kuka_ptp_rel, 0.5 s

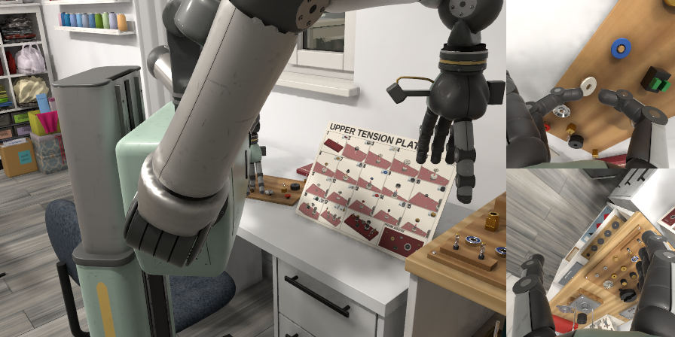R joints 155 18 -123 94 -84 59 60, 467 -131 376, 0 0 -100, 0 100 0, 126, tips 0 -75 145, 23 74 147, 0 74 147, -23 74 147. L joints 61 140 -90 117 -64 15 -7, 71 621 31, 2 -7 -100, -23 97 -7, 18, tips 0 19 129, 23 -102 130, 0 -17 131, -23 -102 129. Torso joints 565. Base. Camera 260 -788 629, -12 93 -35, 99 11 -4

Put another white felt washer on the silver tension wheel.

R: PTP_REL {A1 0.09, A2 -0.12, A3 -0.11, A4 -0.18, A5 -0.09, A6 0.15, A7 -0.21}
L: PTP_REL {A1 0.31, A2 -0.11, A3 -0.51, A4 0.21, A5 0.20, A6 -0.46, A7 0.14}
L: GRIP(17.9)
SET_torso({t1 -1.0})
